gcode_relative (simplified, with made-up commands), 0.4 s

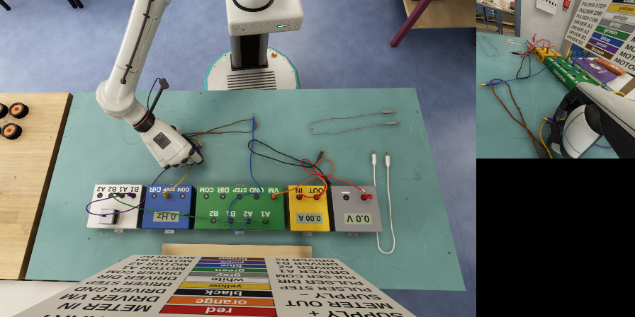R 681 -256 2, -15 25 -96, 86 52 0, 0, tips 24 53 155, 26 78 157, 9 62 94, -14 58 84, -30 58 75. Base. Camera 983 -98 774, -32 -2 -95, 7 100 -5

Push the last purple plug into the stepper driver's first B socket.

G91 G1 X-0.1 Y0.1 Z2.0
M100 (index) 1.0 -1.8 -0.8
M100 (middle) 0.0 1.1 -2.2
M100 (ring) -1.0 2.0 -2.5
M100 (little) -0.5 1.0 -1.5
